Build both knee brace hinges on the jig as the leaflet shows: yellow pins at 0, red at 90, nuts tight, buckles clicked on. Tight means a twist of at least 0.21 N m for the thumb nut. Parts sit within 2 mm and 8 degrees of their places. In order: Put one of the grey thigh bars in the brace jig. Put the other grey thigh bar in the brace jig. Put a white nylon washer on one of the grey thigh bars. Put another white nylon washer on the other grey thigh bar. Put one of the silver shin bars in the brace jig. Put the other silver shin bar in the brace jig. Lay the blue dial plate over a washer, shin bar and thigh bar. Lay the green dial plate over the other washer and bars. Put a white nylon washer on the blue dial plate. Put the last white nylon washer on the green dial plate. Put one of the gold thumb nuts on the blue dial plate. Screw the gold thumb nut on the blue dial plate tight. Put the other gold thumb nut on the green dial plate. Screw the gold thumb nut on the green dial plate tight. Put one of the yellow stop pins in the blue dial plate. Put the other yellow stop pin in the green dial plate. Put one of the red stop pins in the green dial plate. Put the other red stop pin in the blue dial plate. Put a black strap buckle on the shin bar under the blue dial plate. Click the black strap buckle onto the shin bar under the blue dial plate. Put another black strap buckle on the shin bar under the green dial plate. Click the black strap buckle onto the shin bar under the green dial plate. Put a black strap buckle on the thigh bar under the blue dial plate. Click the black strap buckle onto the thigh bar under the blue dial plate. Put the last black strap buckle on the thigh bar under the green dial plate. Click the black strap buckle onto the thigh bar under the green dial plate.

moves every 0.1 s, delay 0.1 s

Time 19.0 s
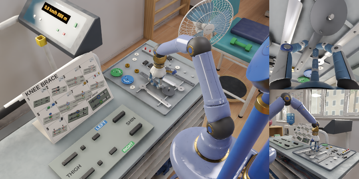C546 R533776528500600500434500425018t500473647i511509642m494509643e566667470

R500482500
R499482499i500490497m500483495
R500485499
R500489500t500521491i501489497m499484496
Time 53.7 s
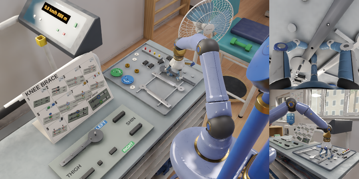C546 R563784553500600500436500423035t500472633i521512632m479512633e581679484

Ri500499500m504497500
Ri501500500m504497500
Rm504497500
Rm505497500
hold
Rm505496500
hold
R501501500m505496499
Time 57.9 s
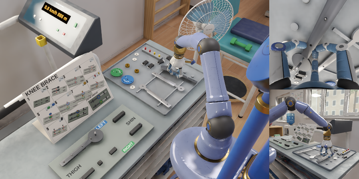C546 R563781553500600500436500423016t500470633i512507629m499505630e581678483

hold
R499500499
R498500498
R496499497500501500500
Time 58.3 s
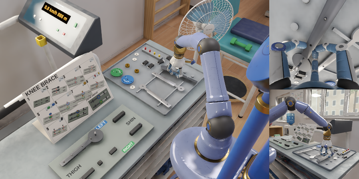C546 R563781553500600500436500423016t500470633i512506628m499504630e581678483

R495498496500502500500
R494498495500502500500
R493498494500502500500
R492499494500502500500
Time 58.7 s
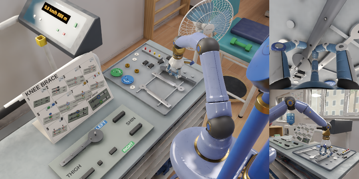C546 R561780551500600500435500424016t500470633i512506628m499504630e580676482

R493499494500503500500
R494499494
R495499494500502500500
R496500496
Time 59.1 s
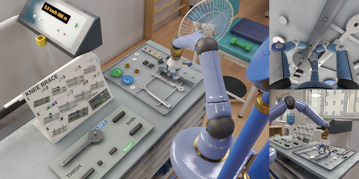C546 R558780549500600500432500427016t500470633i512506628m499504630e578675481

R498500498
R499500499
hold
hold
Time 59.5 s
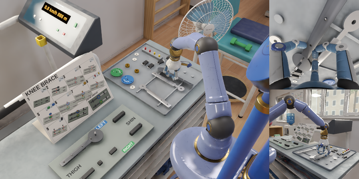C546 R557780547500600500431500428016t500470633i512506628m499504629e577674480

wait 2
R500501500
R501503500
R501503501
R500502501
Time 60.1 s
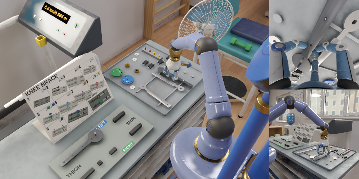C546 R557781547500600500431500427016t500470633i512506628m499504629e577675481

R500502500
R500503500
R500499500
hold
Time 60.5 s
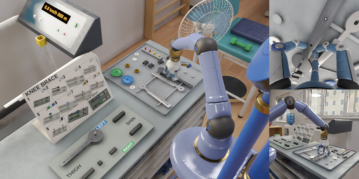C546 R557782548500600501431501427016t500470632i512506628m499505629e577675481

hold
hold
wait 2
R500500500t500506498m503495497
Rt500504499i502502501m497499500
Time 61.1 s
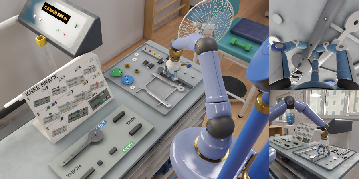C546 R557781548500600500431500427016t500470633i512506628m499505629e577675481

Rt500501500i510506503m484506503
Rt500498501i515509504m477510503
Rt500497501m476511502
Rt500497501m483507501
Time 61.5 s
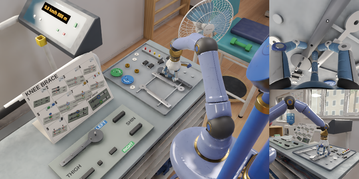C546 R557782548500600500431500427029t500471633i519511631m487510632e577675481

Rt500499500m492503500
Rt500500499m498500500
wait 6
R501500500
R502501500500501501500
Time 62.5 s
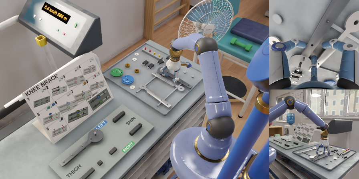C546 R557782548500600500431500427047t500468633i527516633m472516633e577675481

R503502501
R502503500
R501503500
R500502500
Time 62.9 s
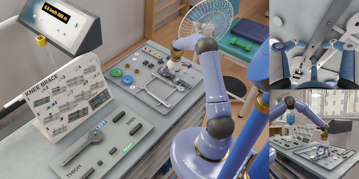C546 R558782548499600500431500428047t500468633i527516633m472516633e578675481

R500502500
R500503500
R500503500
hold
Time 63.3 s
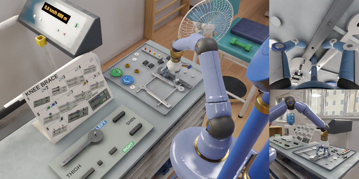C546 R558784548499600500431500428047t500468633i527515633m472516633e578676482

hold
hold
Rt500504500i496498500m505498500
hold
Ri496498500m504498500
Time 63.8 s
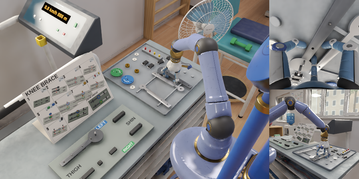C546 R558784548499600500431500428043t500470633i525515633m474515633e578676482

Rt500505500i496497500m504497500
Rt500506500i496497500m504497500
Rt500501500i496497500m504497500
Rt500499499i501500500m505497500
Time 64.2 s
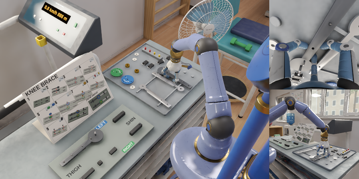C546 R558784548499600500431500428035t500474634i521512633m478513633e578676482

hold
Rm505496499
Rm505496499
Rm505496499
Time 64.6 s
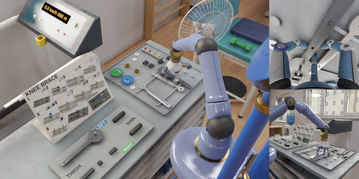C546 R558784548499600500431500428034t500472633i522512633m482511633e578676482

Rm505496499
Rm505496499
Rm505496499
Rm505496499
Rm505496499
Rm505495499
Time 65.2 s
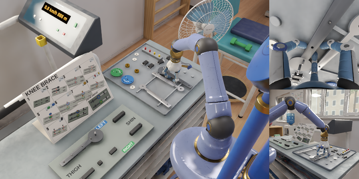C546 R558784548499600500431500428031t500471633i522513633m487509634e578676482

Rt500497500m505495499
Rm505495499
Rm506495499
Rm505495499
Ri499500499m502498498
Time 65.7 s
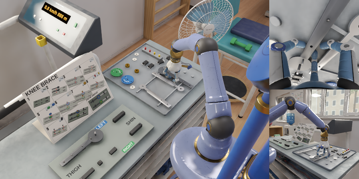C546 R558784548499600500431500428030t500467634i522513633m491506634e578676482

Rt500505499i494497497m505496495
Rt500509497i489494494m509493491
Rt500511496i488493493m512491489
hold
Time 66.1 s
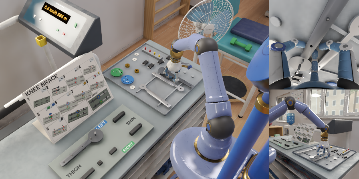C546 R558784548499600500431500428024t500468633i517510630m495506632e578676482

Rt500510495i495497498
Rt500510495
hold
hold
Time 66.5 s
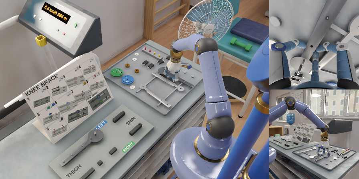C546 R558784548499600500430500428018t500470633i512507628m498506630e578676482

R500497500
R500495500
R500494500
R500495499
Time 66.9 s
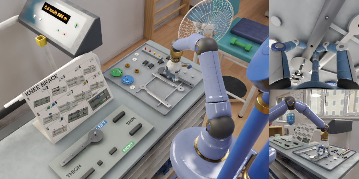C546 R558783548499600500430500428018t500470633i512507628m499506630e578676482

R500495499
R501494500
R501494500
R500495500
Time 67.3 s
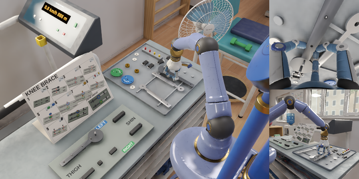C546 R558781548499600500431500428018t500470633i512507628m499507630e578675481

R500497500
hold
hold
R500497499
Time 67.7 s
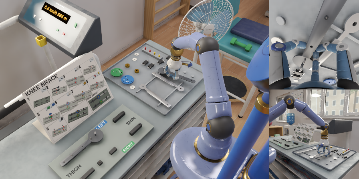C546 R558780548499600500431500428018t500470633i512507628m499507630e578674481

R499493499
R498489498
R497486496
R495486493499501500500
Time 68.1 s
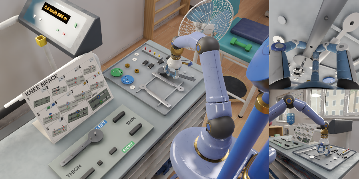C546 R558777548499600500430500428018t500470633i512507628m499507630e578673479

R493487490499503500500
R489489484500506500500
R486491477500508500500
R483493472500509500500
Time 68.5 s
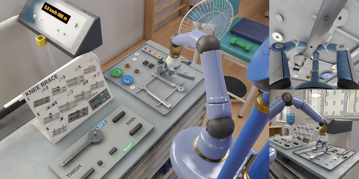C546 R555772543499600500427499432018t500470633i512506628m499507630e577668475

R481493471500510500500
R481493470499511499500
R482494470499511499500m506489493
R481496470500510500500
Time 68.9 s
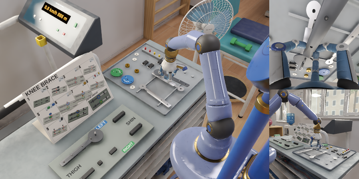C546 R547769530500600500417500444018t500470633i512506628m499507630e573661467

R480496470500510500500
R480495470499510500500
R480494470499510500500
R481494470499511500500
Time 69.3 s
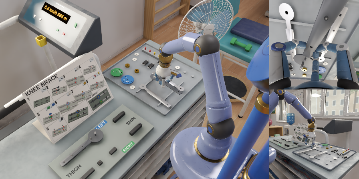C546 R539768517500600500410500457018t500470633i512506628m499506630e570656458

R481494470499511500500
R480495471499510500500
R479497471499510500500
R479500470499510499500
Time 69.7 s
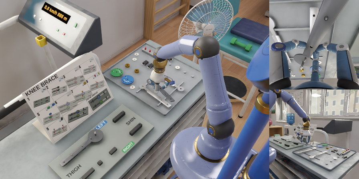C546 R531765504500600500404500472018t500470633i513506628m499506630e567653450

R479501471499509499500
R479501471499509499500
R480500471499509499500
R480500470499510500500
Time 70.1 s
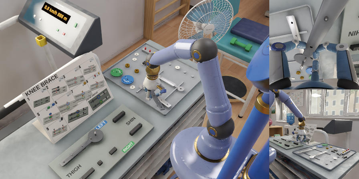C546 R521766491501600499401501487018t500470633i513506628m499506630e564651445

R479500470499510500500
R479500471499509499500
R480500471498509499500
R480500471498510500500m505488493
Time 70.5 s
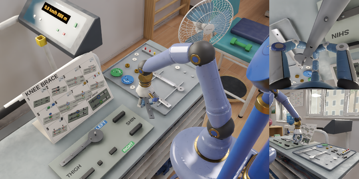C546 R513766478502600497400502502018t500470633i513506628m500506630e560651440

R479500471499510500500
R479501470499509499500
R479501470499509499500
R480501471499510499500
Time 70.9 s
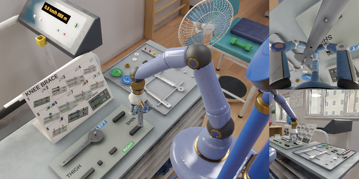C546 R504766465503600495401504516017t500470633i513506628m500506630e556652436

R481500471499510500500
R480500471499509500500
R479500471499509500500
R479500470498510499500
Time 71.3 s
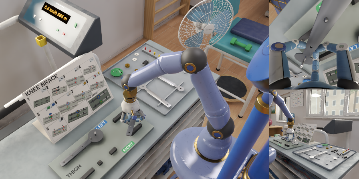C546 R495767452503600494405505531017t500470633i513506628m500506630e551653432

R479500470498510499500
R479500471499509500500
R479500471499509500500
R479500471499510500500
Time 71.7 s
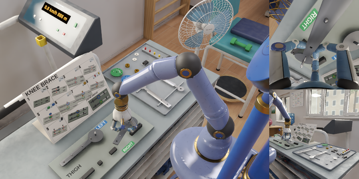C546 R486767439503600492411507544017t500470633i513506628m500506630e546655428

R478501471499510499500
R479501472499509499500
R481502474499508500500
R483503477499507501500
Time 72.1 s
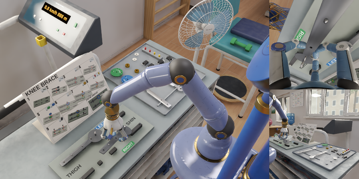C546 R477768426504599490418509557017t500470633i513506628m500506630e540658423

R485504480500507500500
R487503482500506500500
R488503481500505500500
R488503482500504501500
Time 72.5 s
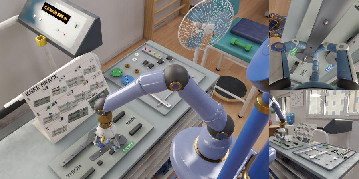C546 R470770416503599489425509565017t500470633i513506628m500506630e535662419

R487503483500504501500m504487493
R488502484499504500500
R490502485499504500500
R492502487500503501500
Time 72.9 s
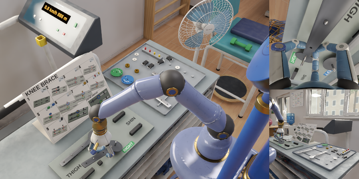C546 R465771408502599489429509570017t500469633i512506628m499506630e531665415

R494501491
R496500496500501500500
hold
hold
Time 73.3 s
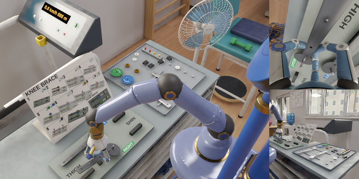C546 R462772404502599489431509572017t500469633i512506628m499505630e529667413

hold
R501500500
R500502500
R500503500499500500500
R500504500499500499500
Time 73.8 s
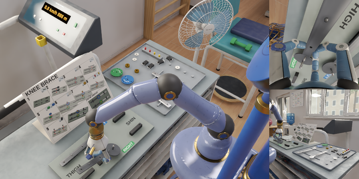C546 R462772404502599489431509572017t500469633i512506628m499505630e529667413

R500505501499500499500
R499506501499501499500
R499505501
R500505501499500499500
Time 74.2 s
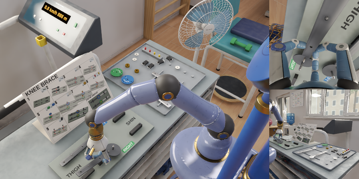C546 R462775404503599487432511572017t500469633i512506628m499505630e528669414

R501505501499500499500
R501505501
R501505500499501499500
R500504500
